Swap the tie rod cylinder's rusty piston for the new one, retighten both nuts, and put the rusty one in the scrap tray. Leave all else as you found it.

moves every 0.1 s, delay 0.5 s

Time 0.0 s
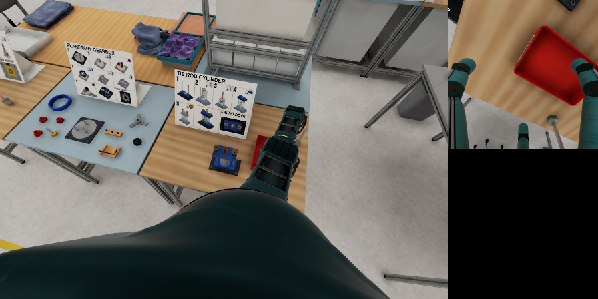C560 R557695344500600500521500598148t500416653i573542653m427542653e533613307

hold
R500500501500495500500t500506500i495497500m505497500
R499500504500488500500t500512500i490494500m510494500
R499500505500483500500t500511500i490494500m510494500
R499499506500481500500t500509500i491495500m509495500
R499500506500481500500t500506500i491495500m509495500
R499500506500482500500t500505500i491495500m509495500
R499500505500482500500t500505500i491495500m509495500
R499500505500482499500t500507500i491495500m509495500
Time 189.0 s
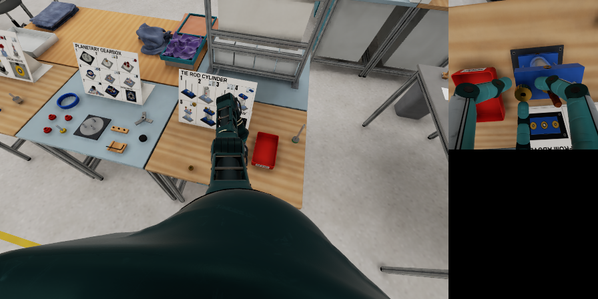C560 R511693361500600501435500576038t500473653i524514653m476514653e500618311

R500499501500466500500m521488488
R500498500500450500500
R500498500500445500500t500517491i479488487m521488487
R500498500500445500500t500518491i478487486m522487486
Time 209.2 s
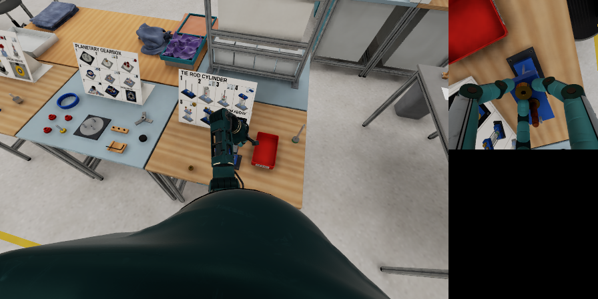C560 R511692361500600500407500464037t500474652i523513652m477513652e498637289

R500500501500537500500
R500499501500542500500
R500499500500543500500
R500500500499542500500
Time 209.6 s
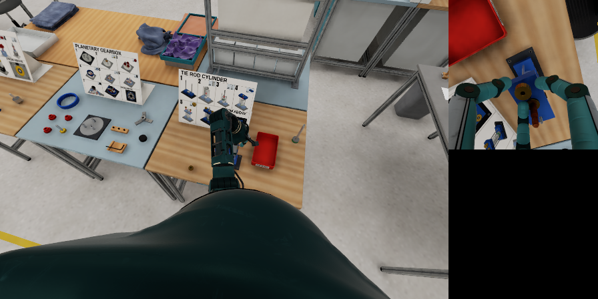C560 R511692361500600500405500468041t500471652i525515652m475514652e498636290

R501500500499540500500
R501501500500533500500
R501502500500523500500
R500502500500511501500
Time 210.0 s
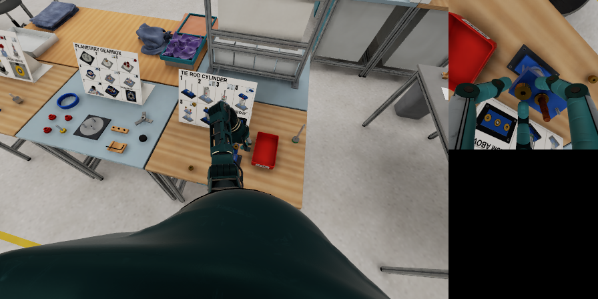C560 R511692361500600501404500527042t500471652i525515652m475514652e498627301

R500500500
R500500500500500500500
hold
hold
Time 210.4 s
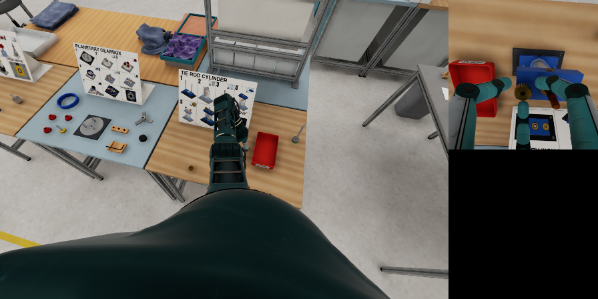C560 R511693361500600500428500569042t500471652i525515652m475514652e499619309

Rt500502500i498499500m502499500
Rt500508500i493496500m507496500
Rt500512500i490494500m510494500
Rt500509500i492496500m507496500
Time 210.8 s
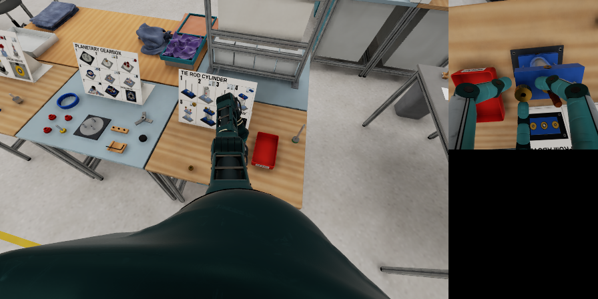C560 R511693361500600500435500576042t500471652i525515652m475514652e500617312

Rt500505498i493496497m507496497
Rt500510494i486492492m514492492
Rt500517490i478487486m521488486
Rt500517491i478487486m522487486
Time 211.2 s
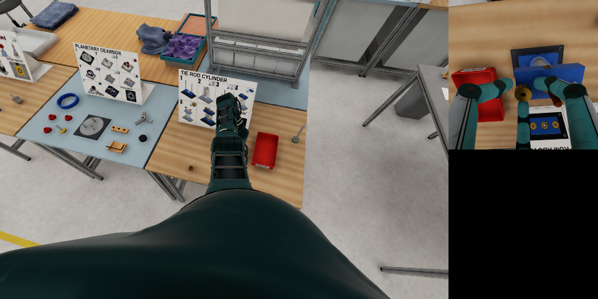C560 R511693361500600500435500576033t500476652i522513653m478512652e500617312

R500499500500496500500i479488487m521488487
R500498500500477500500
R500498500500457500500
R500498500501447500500m520488488
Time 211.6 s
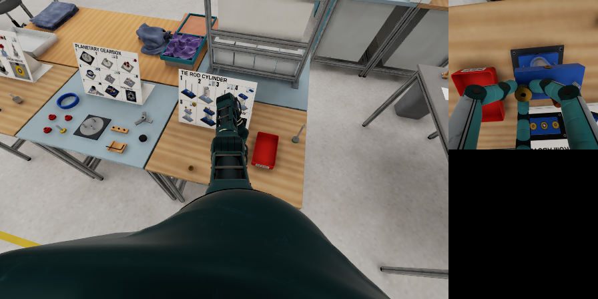C560 R511693361500600500435500576020t500482651i516509651m484509651e500617311

R499497500501445500500
R500497500500445500500
R500497500500449500500
R500497500501468499500
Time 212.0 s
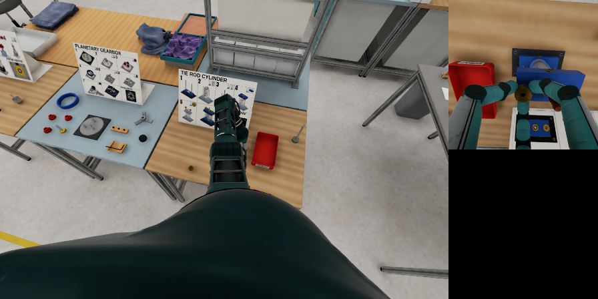C560 R511693361500600500419500559020t500482651i516509651m485509651e499620309

R500497500501488499500
R500497500501498500500
hold
hold
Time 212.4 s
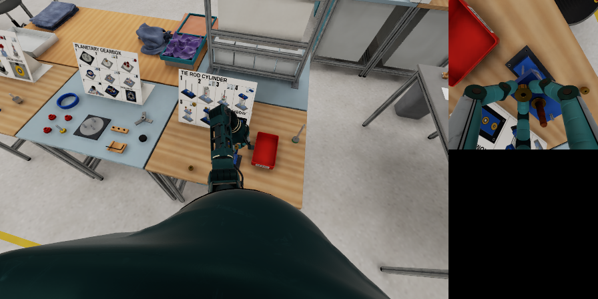C560 R511693361499600499404499473020t500482651i516509651m485509651e498635291

Rt500512494i484490491m515491491
Rt500504498i494497497m505497497
Rt500499500i501500500m499500500
Rt500499500
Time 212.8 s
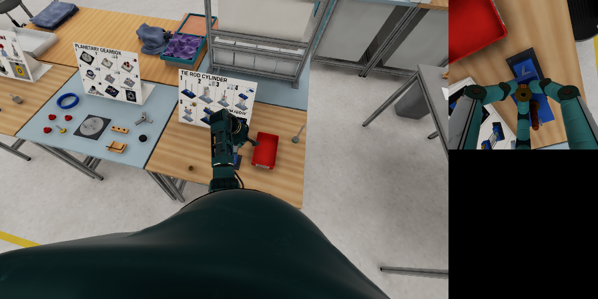C560 R511693361500600500407500463020t500482651i516509651m485509651e498637288

Rt500498500i501501500m499501500
Rt500498500i501501499m498501500
Rt500494500i505503499m494503500
Rt500493501i506504500m493504501
Rt500494501
Rt500496501
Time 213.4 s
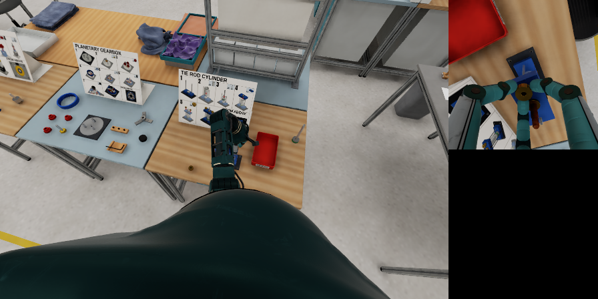C560 R511692362500600501407500463024t500480651i518511652m483510652e498637289

R500500499500501500500m498501500
R500500499500508500500
R500499500500517500500
R500499501500528500500
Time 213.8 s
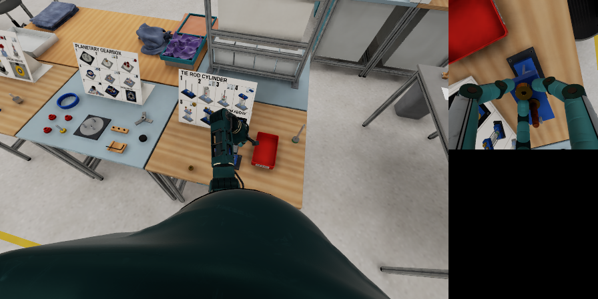C560 R511692362500600500407500463036t500474652i523513652m478513652e498637289

R500499501500537500500
R500499500499541500500
R500499500499542500500
R500500500500543500500
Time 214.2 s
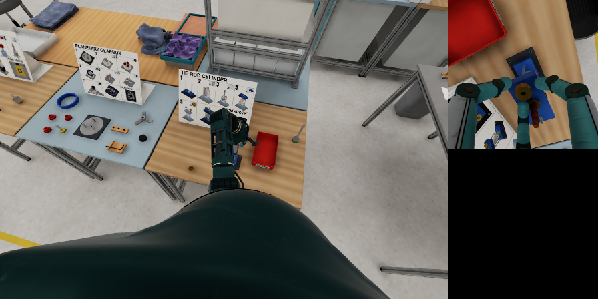C560 R511692361500600500404500471041t500471653i525514652m475514652e498636291

R501500500500541500500
R501501500500532500500
R500502500500522500500
R500502500500512501500
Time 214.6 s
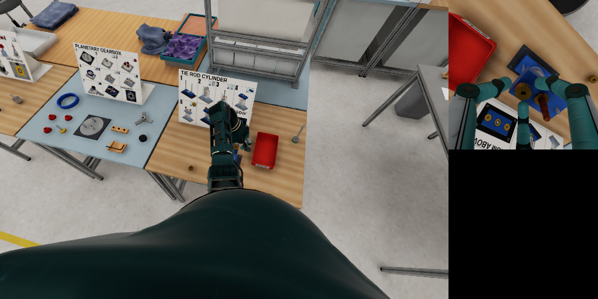C560 R511692361500600500403500526041t500471653i525514652m475514652e498627302

hold
hold
hold
Rt500506500i496498501m505497500
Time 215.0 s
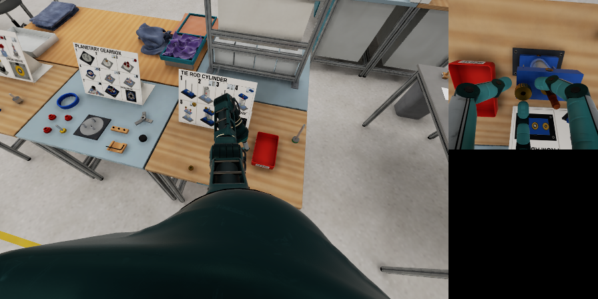C560 R511692361500600501428500569041t500471653i525514652m475514652e499620309

Rt500511500i491495501m509495500
Rt500512500i490494500m510494500
Rt500503499i496498498m503498499
Rt500508496i489494494m510494495
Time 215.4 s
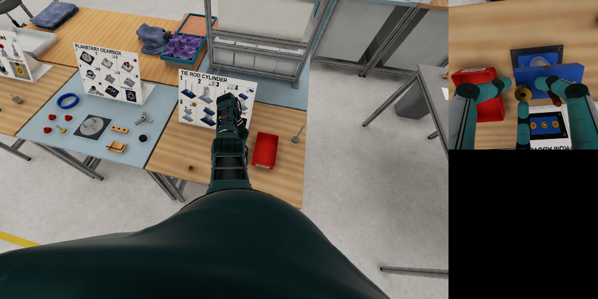C560 R511693361500600501435499576041t500471653i525514652m475514652e500618311

Rt500515492i482490489m518490489
Rt500519491i478487487m523487486
hold
R500499500500488500500
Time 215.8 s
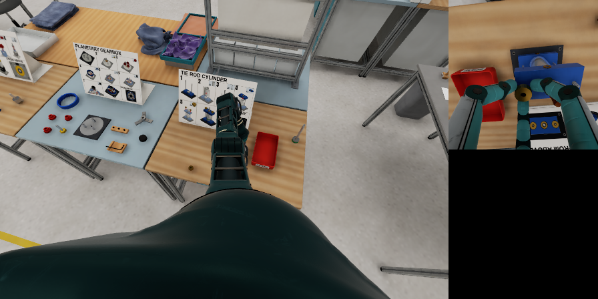C560 R511693361500600500435499576023t500481653i517510653m483510653e500618311

R500498501500466500500
R499498501500450500500
R499497500501445499500m521488487
R499497500501445500500
R499497500501445500500
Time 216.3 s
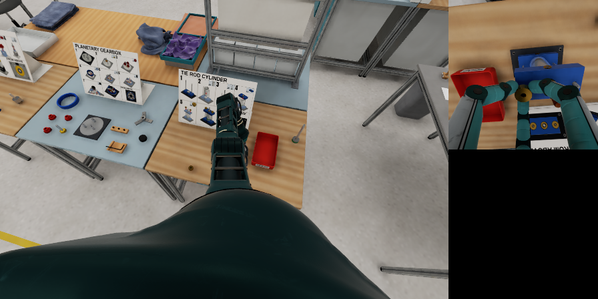C560 R511693361500600500435499576019t500482651i516509651m484509651e500618311

R500497500501457499500
R500498500501479499500
R500500500
hold
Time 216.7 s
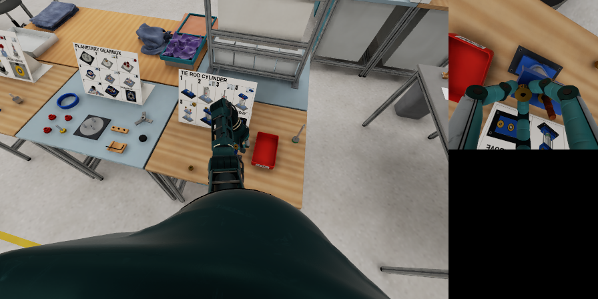C560 R511693361499600500401499512019t500482652i515509651m484509651e497632296

hold
hold
R500497500
R500494500
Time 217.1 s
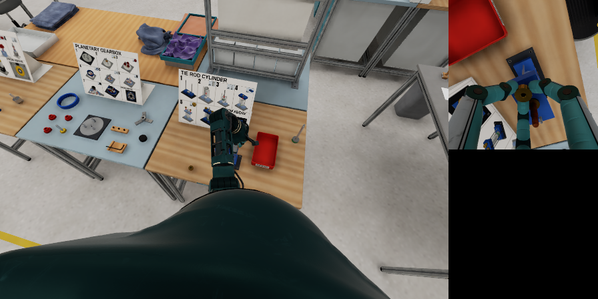C560 R511692362500600500407500464019t500482652i516509651m484509651e498637290

R500493500
R500493500
R500493500
R500493500
